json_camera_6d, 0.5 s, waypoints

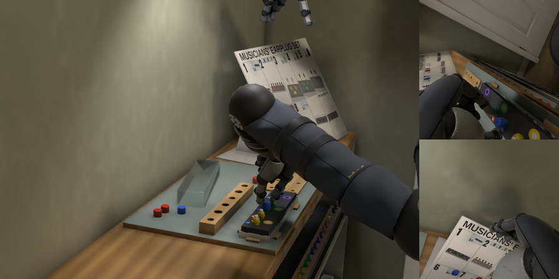R 171 -271 1384, -3 96 27, -74 -20 65, 96, tips 15 -12 123, 21 106 124, 4 106 125, -13 107 122, -28 104 102. L 105 98 1099, -23 83 52, -72 21 -66, 11, tips 15 -28 124, 15 -66 126, 6 -43 74, -10 -40 66, -21 -39 59. Camera 446, 3 -96 -27
{"right": {"position": [0.171, -0.271, 1.384], "rotation": [-0.677, 0.178, -0.714, -0.735, -0.198, 0.648], "gripper": 0.096, "thumb": [0.015, -0.012, 0.123], "index": [0.021, 0.106, 0.124], "middle": [0.004, 0.106, 0.125], "ring": [-0.013, 0.107, 0.122], "little": [-0.028, 0.104, 0.102]}, "left": {"position": [0.105, 0.098, 1.099], "rotation": [0.655, 0.522, -0.546, -0.720, 0.212, -0.660], "gripper": 0.011, "thumb": [0.015, -0.028, 0.124], "index": [0.015, -0.066, 0.126], "middle": [0.006, -0.043, 0.074], "ring": [-0.010, -0.040, 0.066], "little": [-0.021, -0.039, 0.059]}}

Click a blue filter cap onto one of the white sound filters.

{"right": {"position": [0.171, -0.270, 1.384], "rotation": [-0.677, 0.178, -0.714, -0.735, -0.198, 0.648], "gripper": 0.096, "thumb": [0.015, -0.012, 0.123], "index": [0.021, 0.106, 0.124], "middle": [0.004, 0.106, 0.125], "ring": [-0.013, 0.107, 0.122], "little": [-0.028, 0.104, 0.102]}, "left": {"position": [0.096, 0.087, 1.098], "rotation": [0.706, 0.501, -0.501, -0.669, 0.237, -0.705], "gripper": 0.011, "thumb": [0.015, -0.028, 0.124], "index": [0.015, -0.065, 0.126], "middle": [0.006, -0.043, 0.073], "ring": [-0.010, -0.040, 0.065], "little": [-0.021, -0.039, 0.059]}}
